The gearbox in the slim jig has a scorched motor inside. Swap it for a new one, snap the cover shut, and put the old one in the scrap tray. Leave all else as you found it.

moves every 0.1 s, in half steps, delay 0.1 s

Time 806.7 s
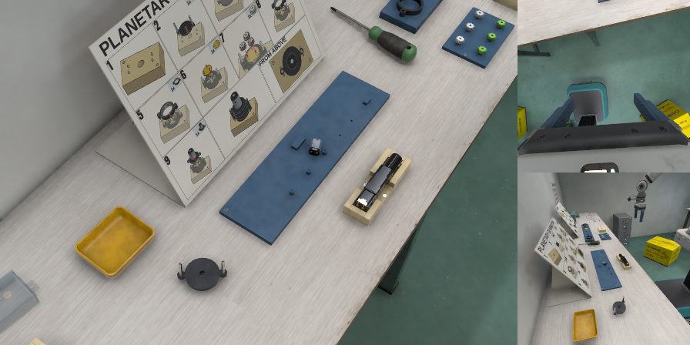C553 R652699451500600500566500575110e676582383

hold
B502500503
B509500512
B517500526
B525501541
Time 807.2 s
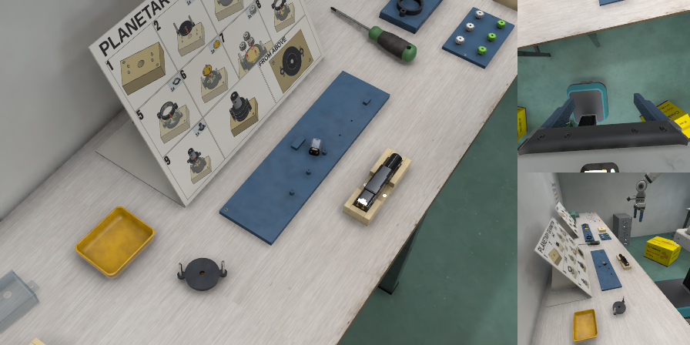C553 R647699453500600500564500577110e672582385

R498500499 B532502557
R498500499 B540503570
R494502500 B544503579
B547504586
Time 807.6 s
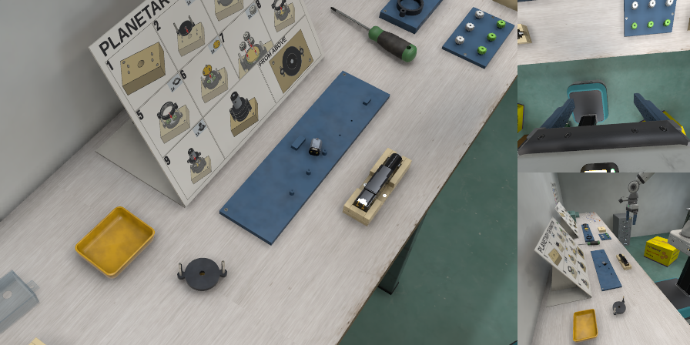C553 R618699454500600500554500584110e653582391

B549506592
B549508591
R497500497 B545508587
B543510580
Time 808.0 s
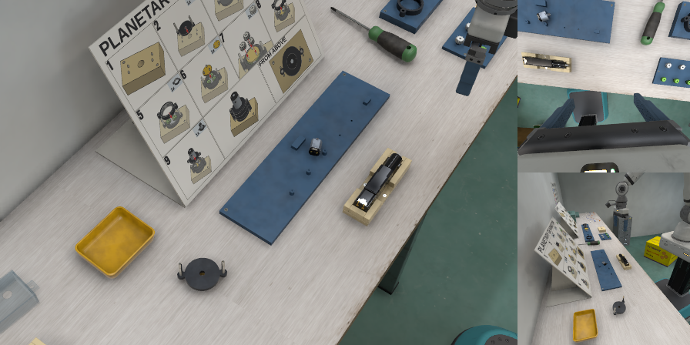C553 R578699448500600500532500595110e626582393

B540514559
B531513547
B523514530
R507498504 B516518507
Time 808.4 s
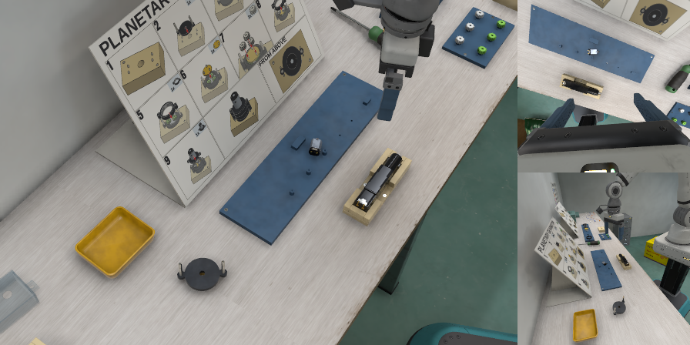C553 R552699437500600500516500599110e610582392

B509519497
hold
hold
hold
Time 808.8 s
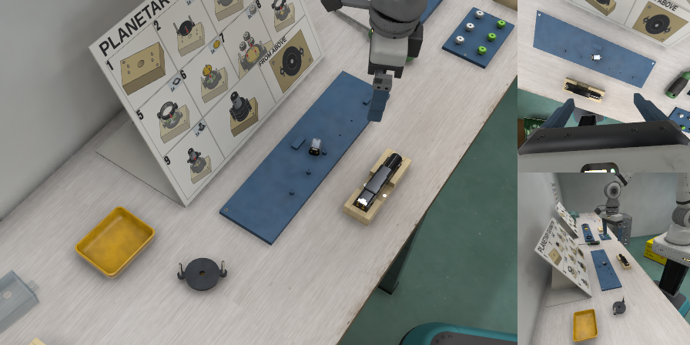C553 R549699437500600500516500599110e606582392

hold
hold
hold
hold
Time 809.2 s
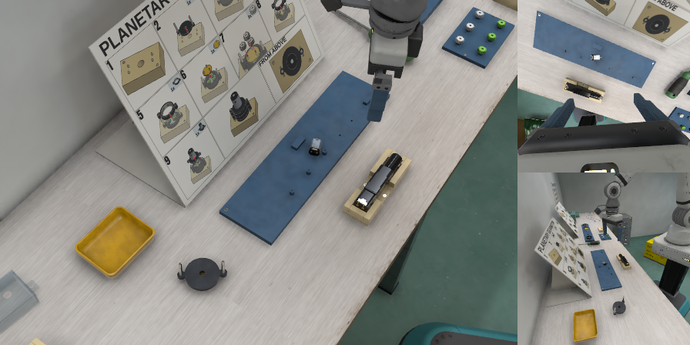C553 R549699437500600500516500599110e606582392

hold
R503508490500486500460 B500500500
R505518483500472500460
R508520479500468500460
R504522480500468500460
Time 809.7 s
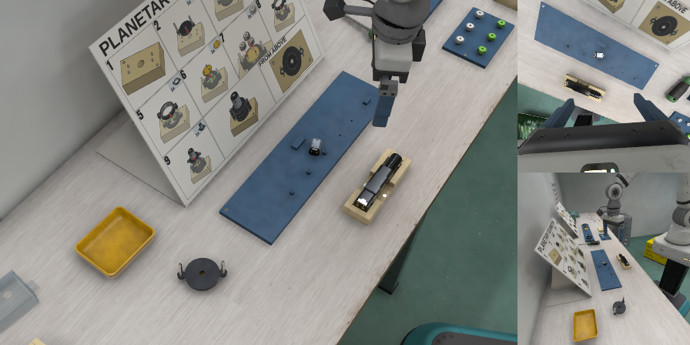C553 R551701435500600500502500600103e606582391

R502522478500468500460
R507520477500468500460
R506520479500468500464
R506520479500468500500
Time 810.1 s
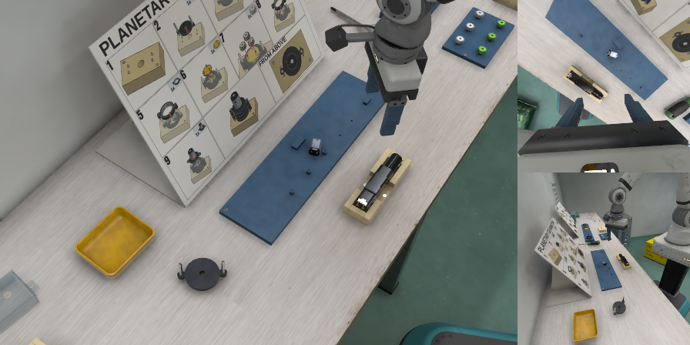C553 R551706430500600500478500598067e604582391

R506520479500468500500
R504520478500468500500
R504522480500468500500
R506522481500468500500
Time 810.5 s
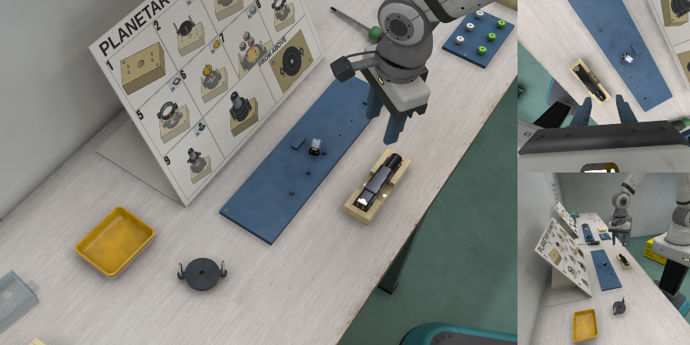C553 R552711425500600501455499589044e603583390

R506520481498468499500
R506520479498468499500
R506520479500468500500
R506520481500468500500
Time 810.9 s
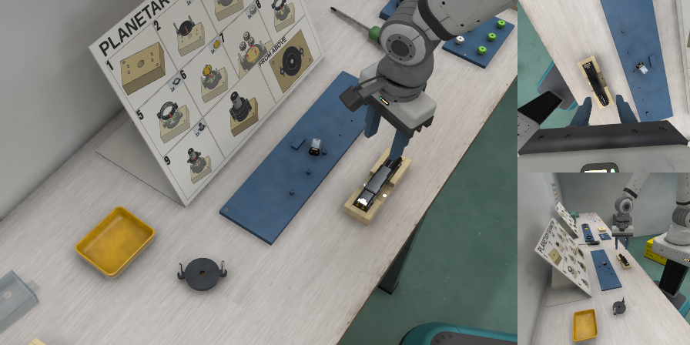C553 R553716421500600500434500575044e601583390

R506520481500468500500
R503520482500470500500
R501512488500482500500
R501504496
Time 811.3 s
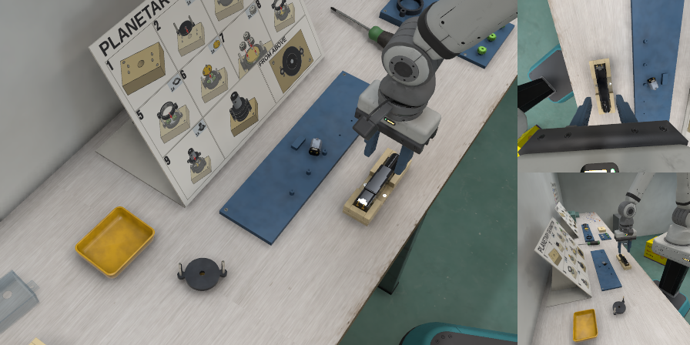C553 R554720417500600500419500558044e598584390

hold
hold
R500510500500498500490
R500522500
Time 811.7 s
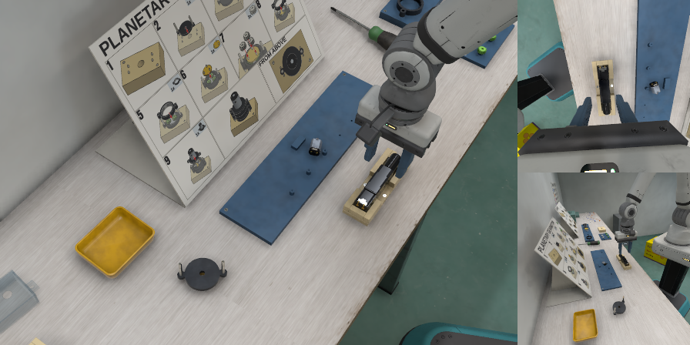C553 R555720417500600500418500558044e598584390

R499528502
R501528502
R501526502499500502500
R499526502
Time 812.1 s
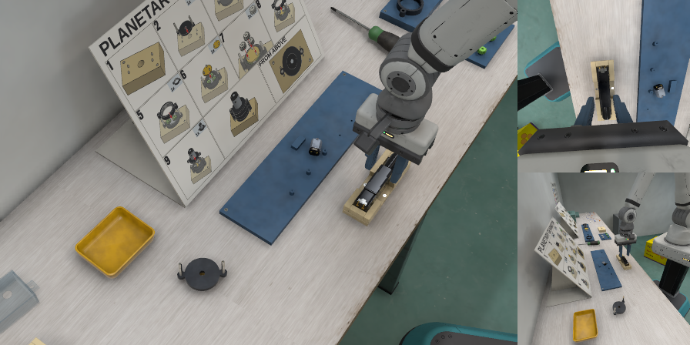C553 R555726417500600500418500557034e593587394

R499528502
R499526502
R499514502
R500504500
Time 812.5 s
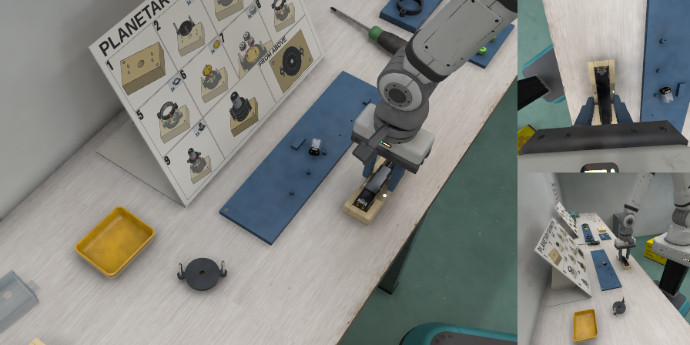C553 R554732417500600500418500557034e590590396

hold
hold
R500500500500500500494
hold
hold
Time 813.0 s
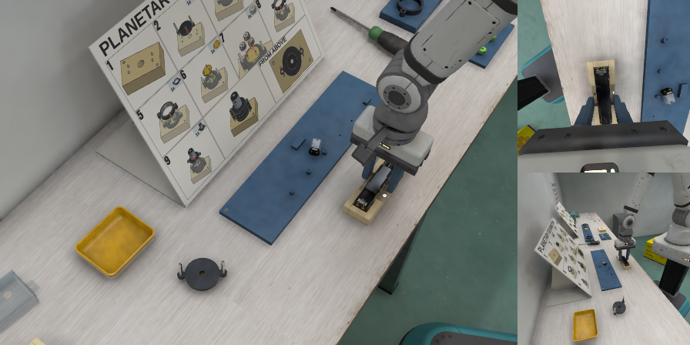C553 R554732417500600500418500557034e589590396

hold
R502498501500500500494
hold
R500500500500500500494
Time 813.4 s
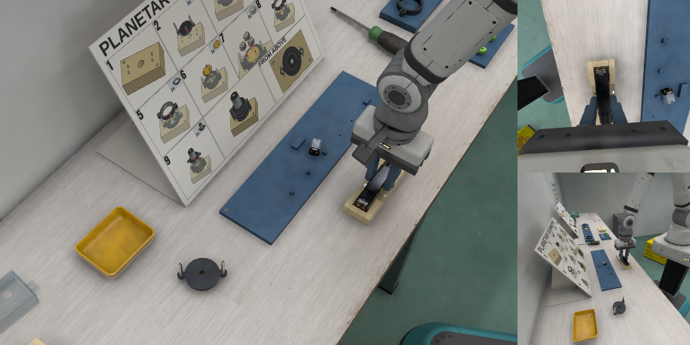C553 R555732417500600500418500557023e590590396

hold
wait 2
R500498500
R500494500
R500492500
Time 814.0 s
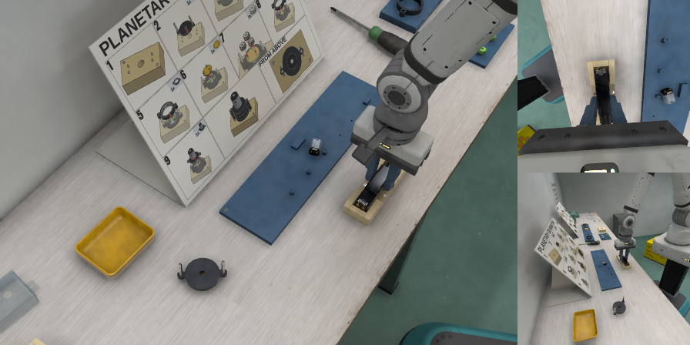C553 R554732417500600500418500557022e590590396

R502494501
R500496500
R500494500
R500492500
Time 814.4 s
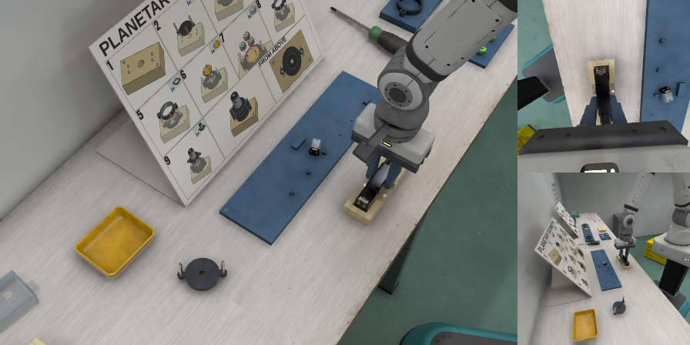C553 R554731417500600500418500557022e591589396

hold
R500496500
R500498500
hold
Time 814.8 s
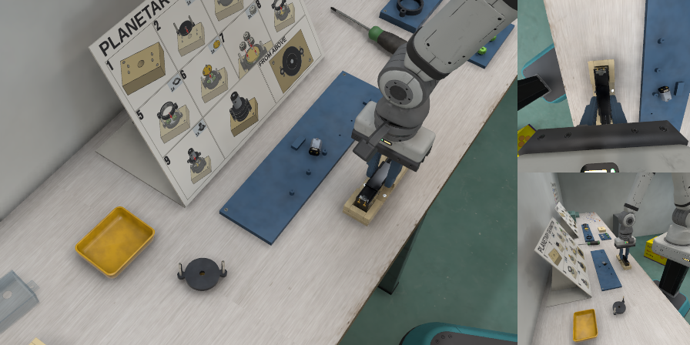C553 R554730417500600500418500557022e591589395

hold
R500502500
R500506500
R500508500
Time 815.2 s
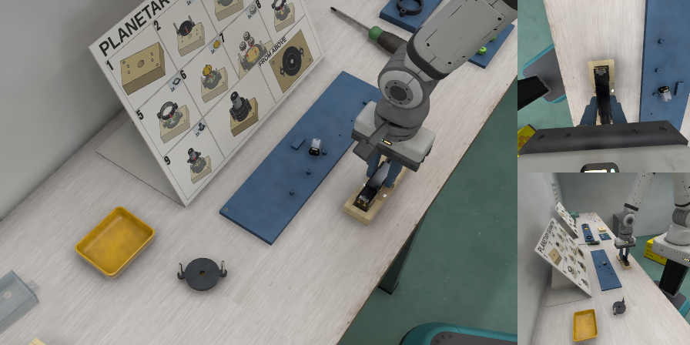C553 R555731417500600500418500557022e591589396

R500508500
R500506500
R500506500
R500504500
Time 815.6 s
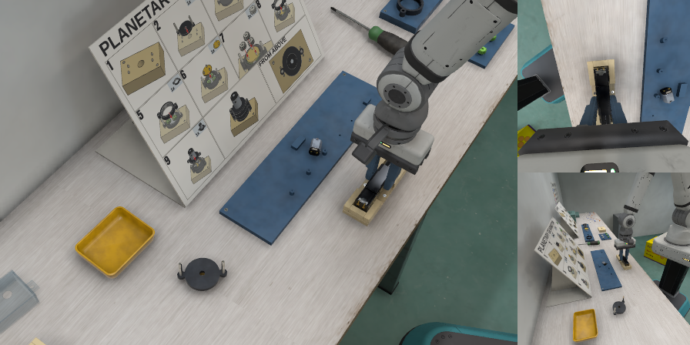C553 R554732418500600500418500557022e590590396

R500502500500500500514
R500500500500500500508
hold
hold
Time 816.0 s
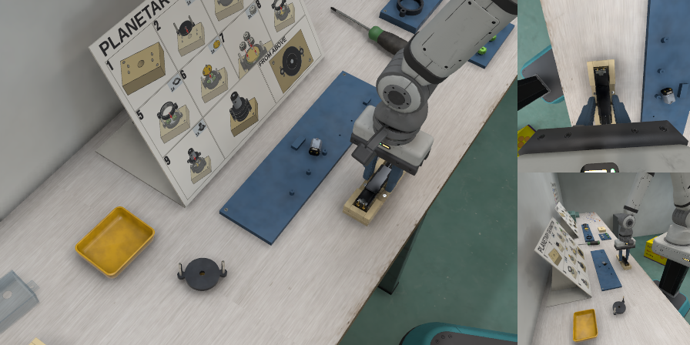C553 R554732417500600500418500557034e589590397

hold
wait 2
R500498500
R500496500
R501494498
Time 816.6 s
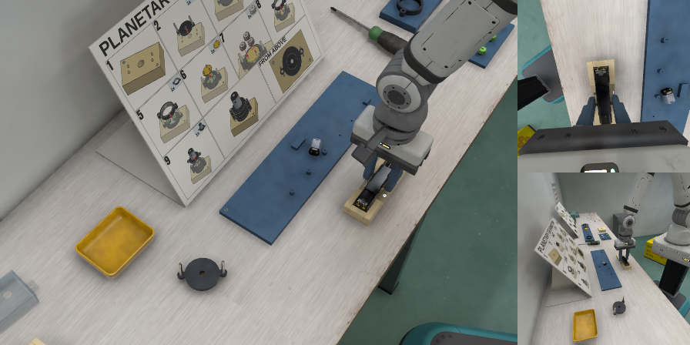C553 R554732418500600500418500557030e590590396

R502494499
R502496501
hold
hold
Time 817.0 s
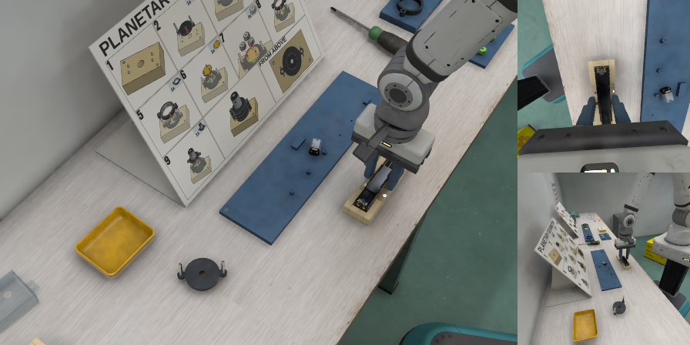C553 R555731417500600500418500557030e590589396

hold
R500500500500500500470
hold
hold
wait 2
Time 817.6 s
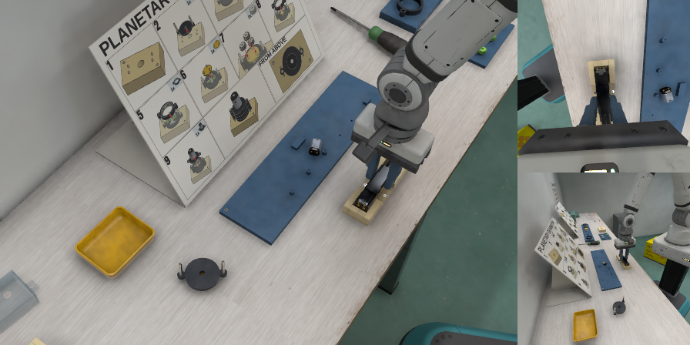C553 R555731417500600500418500557022e590589396

hold
R500498500
R500496500
R500494500
R500494500
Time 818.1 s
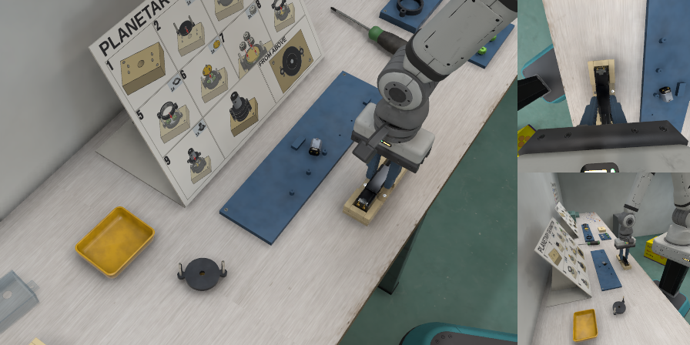C553 R555731417500600500418500557022e591589396

R500494500
hold
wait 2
R500502500
R500504500
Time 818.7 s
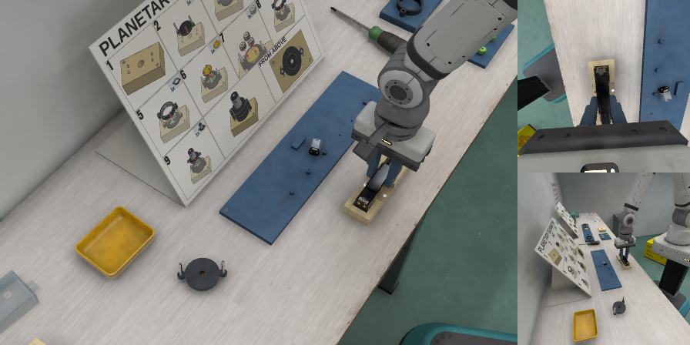C553 R555730417500600500418500557022e591589395

R500506500
R500506500
hold
R498500501
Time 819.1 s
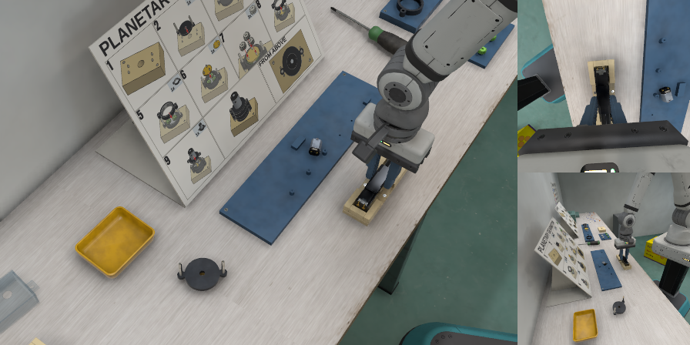C553 R554731417500600500418500557022e590589396

R495500503
R495500503
R495500503
R494500505
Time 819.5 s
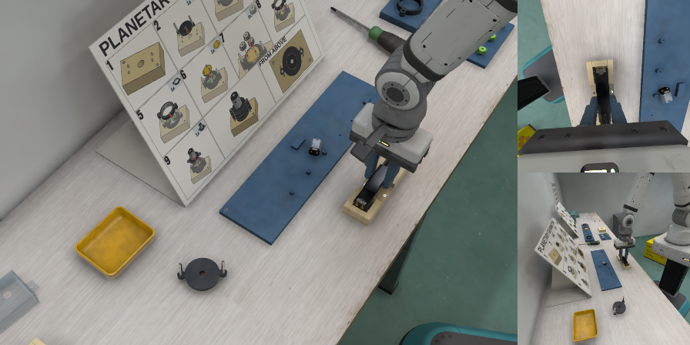C553 R554731418500600499418500557022e590590396

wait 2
R494498505
hold
R494496505
hold
R494494505
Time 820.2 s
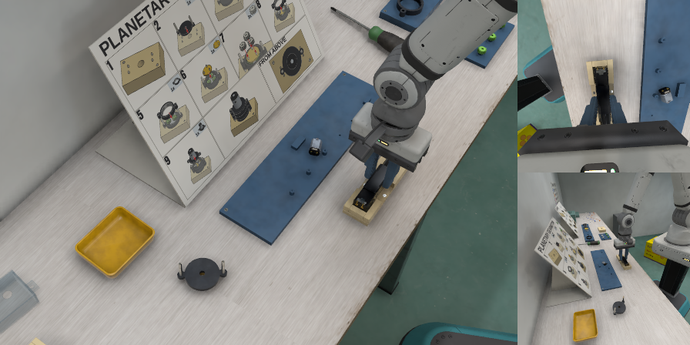C553 R554731418501600499418501557022e590590396

hold
hold
hold
R493496504503500505500
R492496506505500506500
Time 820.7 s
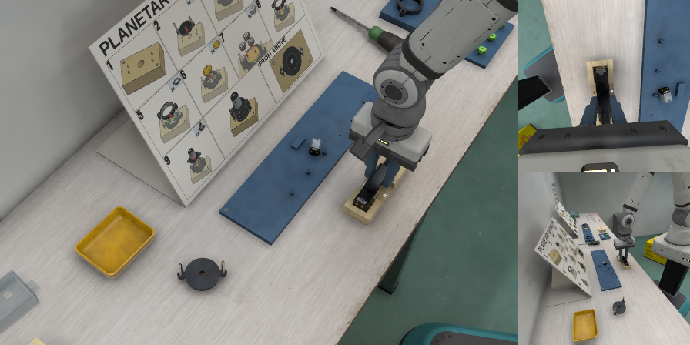C553 R554731418500600499418501557022e590590396

R490496505505500506500
R488496507505500506500
hold
R488494507
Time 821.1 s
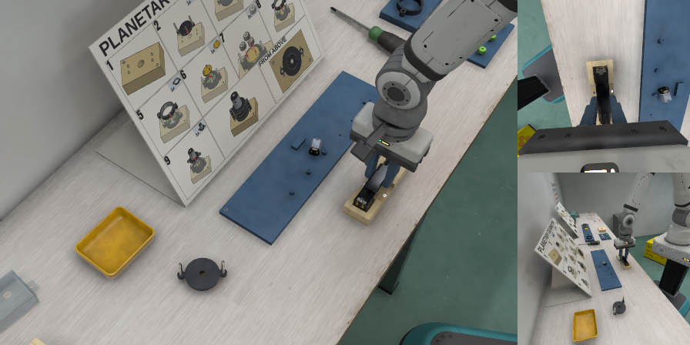C553 R554731418500600500418500557022e590589396

R488492507
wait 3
R490492507
hold
R490490507
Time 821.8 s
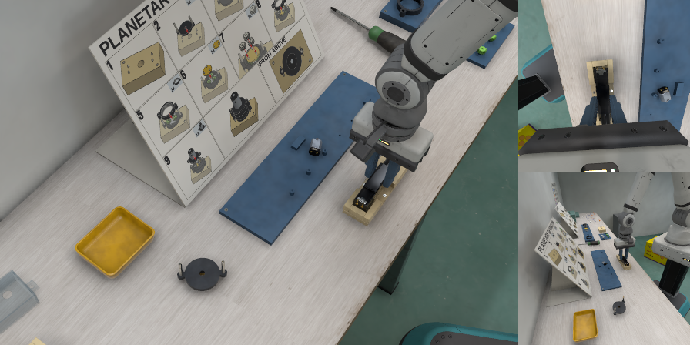C553 R554730418500600500418500557022e591589396

hold
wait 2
R492496506503500505500
R494496505
R497498503501500502500
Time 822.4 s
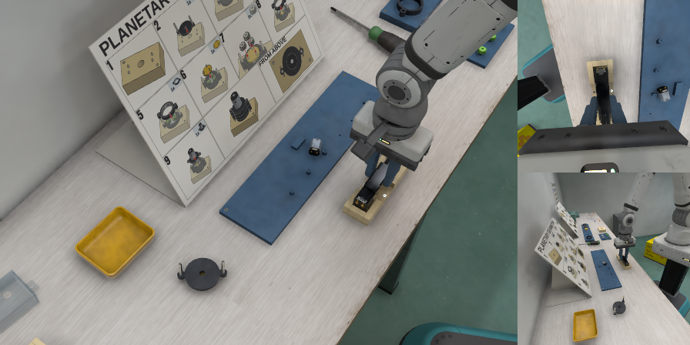C553 R554730418500600500418500557022e591589396

R499500502
R502502499
R503502497500500500500
R503504497
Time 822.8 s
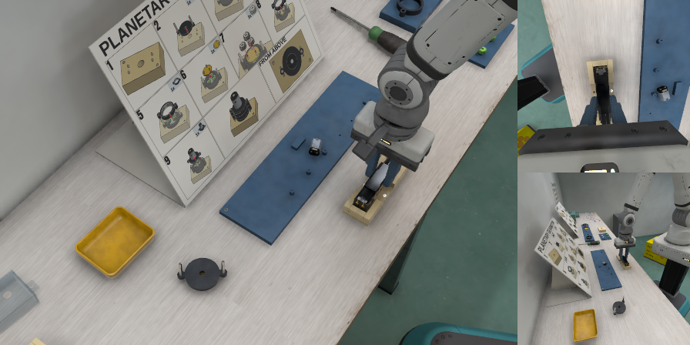C553 R554730418499600500418499557022e591589395

R502506499
R502506501
R500506500
R500508500
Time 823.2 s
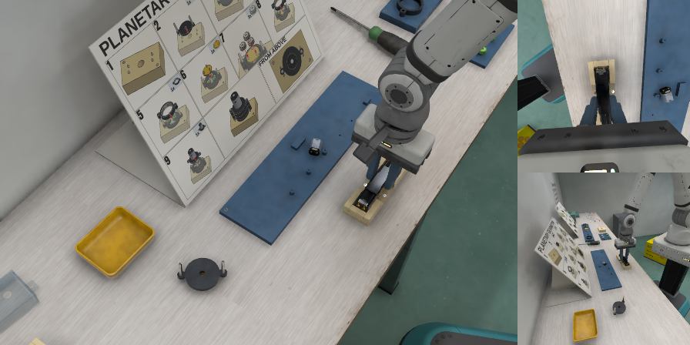C553 R555731417499600500418499557022e590589396

R500510500
R500508500
R500504500
R500502500
R500500500500500500515
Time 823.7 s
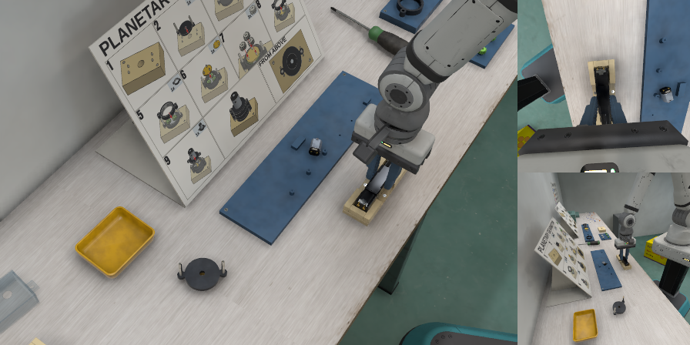C553 R555731417499600500418499557022e590589396

R500500500500500500509
hold
hold
R501498498
R493498488
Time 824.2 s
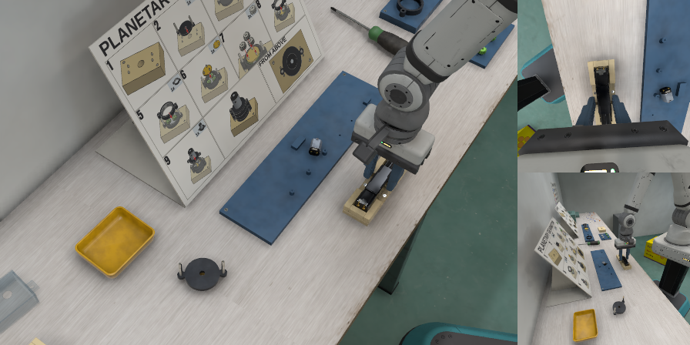C553 R555731417499600500418499557031e590589396

R484498477
R477500471
R480502469
R483502474
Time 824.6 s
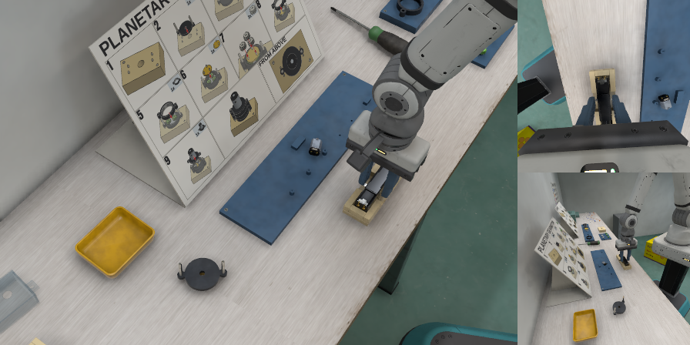C553 R551731412499600500418499557031e588589392

R485502479
R489504482
R490504485
R493502490
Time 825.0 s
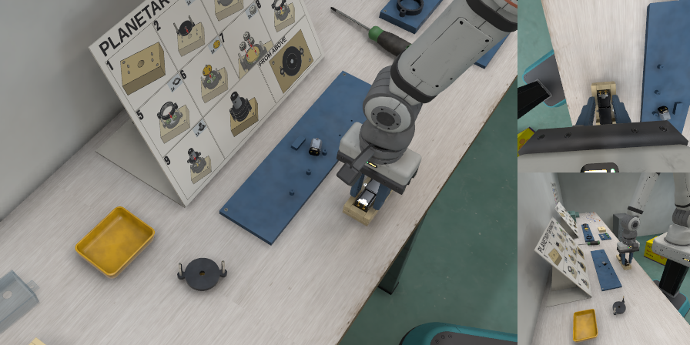C553 R548732408499600500418500557031e586590390

hold
hold
hold
R500500500500500500469
hold
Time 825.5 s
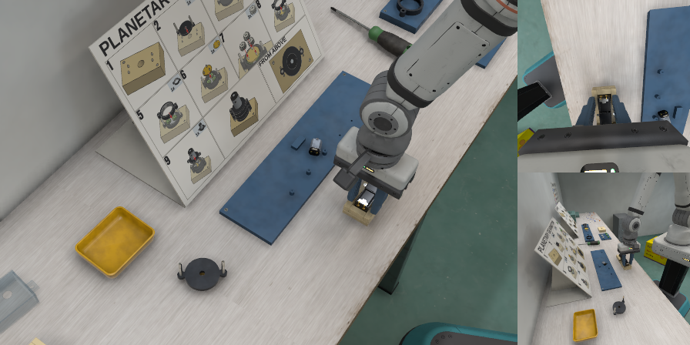C553 R547732407499600500418499557031e586590390

hold
R501498502
hold
hold
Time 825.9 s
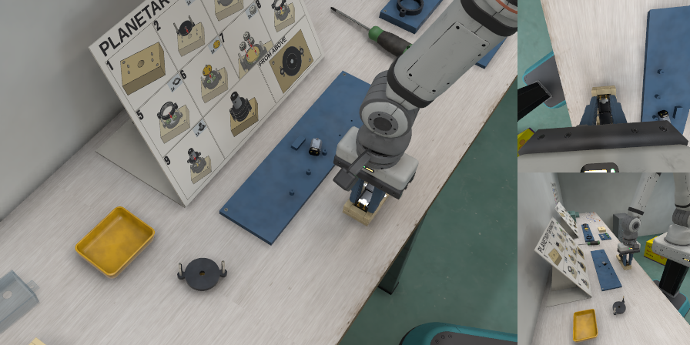C553 R547732407499600500418499557022e586590390

R499500498
R497500495
R497500495
R497500495
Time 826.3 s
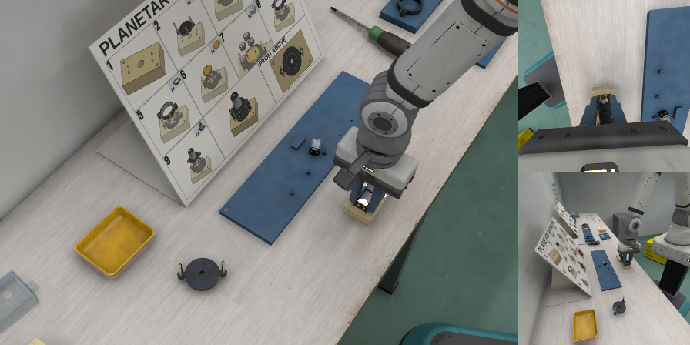C553 R547732406499600500418499557022e586590390

R495498494
hold
R496496493
hold
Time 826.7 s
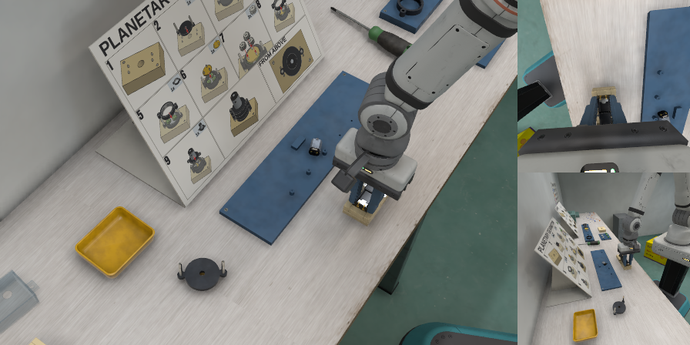C553 R547732406500600501418500557022e585590390

R494494492
R495492490
R493492490
R493492490
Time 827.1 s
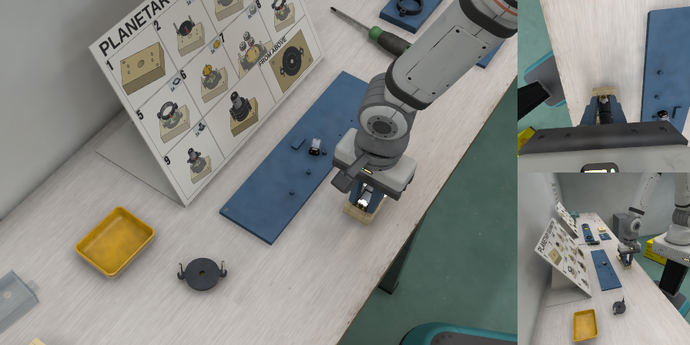C553 R547732406501600502418500557022e585590389

R493490490
hold
hold
hold
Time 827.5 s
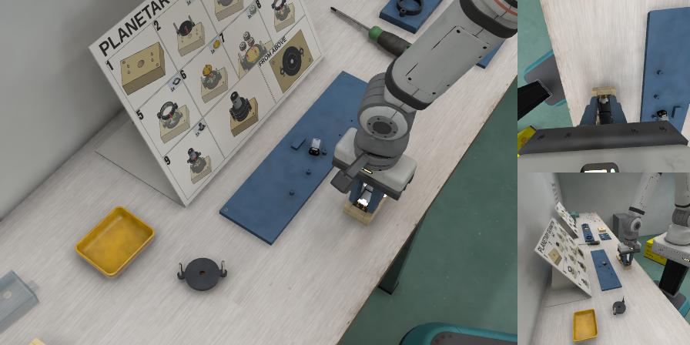C553 R547731406501600502418500557022e586590389

R491492487
hold
R491492487
R490490485
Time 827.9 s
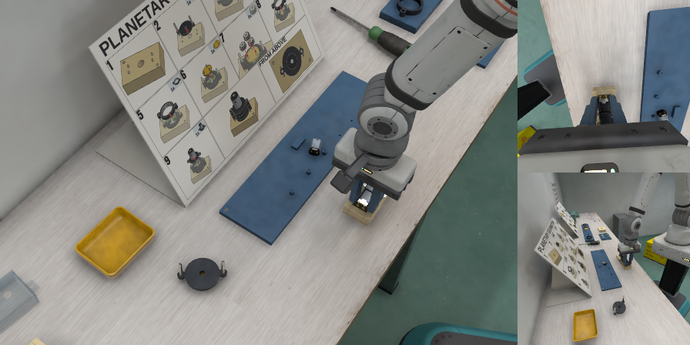C553 R547731406501600502418500557022e586590389

hold
R490490485
R488490484
R489490482
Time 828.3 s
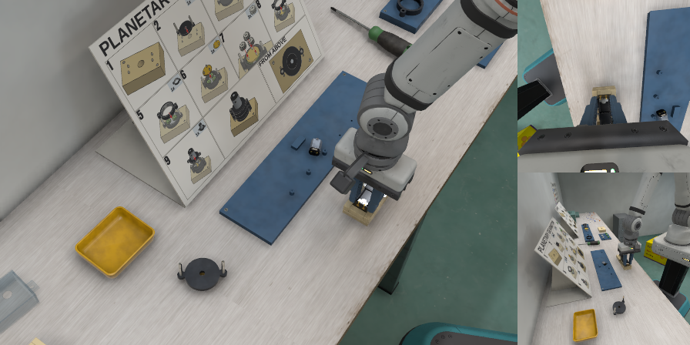C553 R547731406502600503418500557022e586590388

hold
hold
hold
hold
R491494487
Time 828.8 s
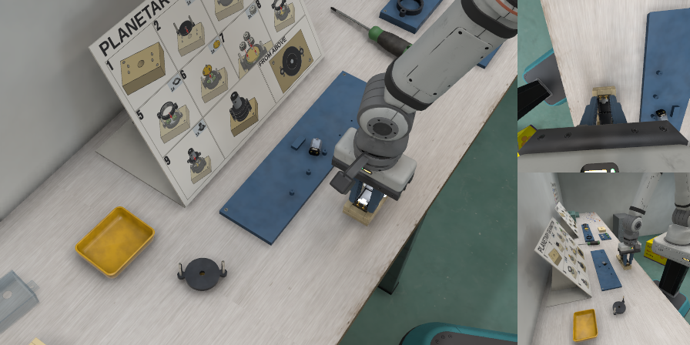C553 R547731406501600503418499557022e586590388

R493496490
R494498492
R497498495
R499500498
